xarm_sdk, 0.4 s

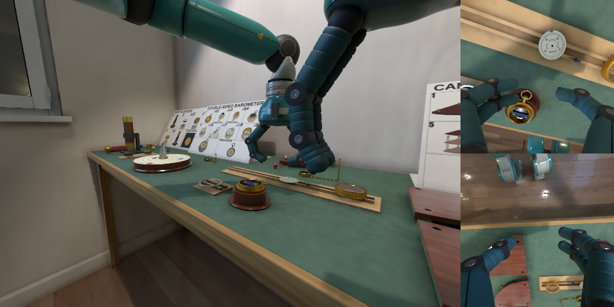R 319 26 133, 0 0 -100, 15 99 0, 63, tips 0 -41 145, 12 39 146, -12 39 147. L 554 177 66, 0 0 -100, 11 -99 0, 49, tips 0 34 130, 12 -32 131, -12 -32 131. Base. Camera 169 51 155, 82 54 -17, 55 -83 0
right.set_servo_cartesian([319.1, 25.8, 133.0, 180.0, 0.0, 171.1])
right.set_gripper_position(422)
right.move_thumb(0.0, -40.5, 145.4)
right.move_index(11.5, 38.9, 146.3)
right.move_middle(-11.5, 39.4, 146.6)
left.set_servo_cartesian([553.5, 176.8, 66.4, -179.7, 0.2, 6.2])
left.set_gripper_position(328)
left.move_thumb(0.0, 33.7, 130.1)
left.move_index(11.5, -32.1, 130.7)
left.move_middle(-11.5, -32.1, 130.7)
base.move(0.0, 0.0, 0.0)

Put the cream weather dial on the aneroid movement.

right.set_servo_cartesian([319.1, 26.0, 133.0, 180.0, -0.1, 171.1])
right.set_gripper_position(427)
right.move_thumb(0.0, -41.0, 145.3)
right.move_index(11.5, 39.8, 146.3)
right.move_middle(-11.5, 39.7, 146.6)
left.set_servo_cartesian([583.3, 169.2, 53.5, -179.7, -0.3, 43.6])
left.set_gripper_position(327)
left.move_thumb(0.0, 33.7, 130.0)
left.move_index(11.5, -31.4, 130.7)
left.move_middle(-11.5, -31.3, 130.6)
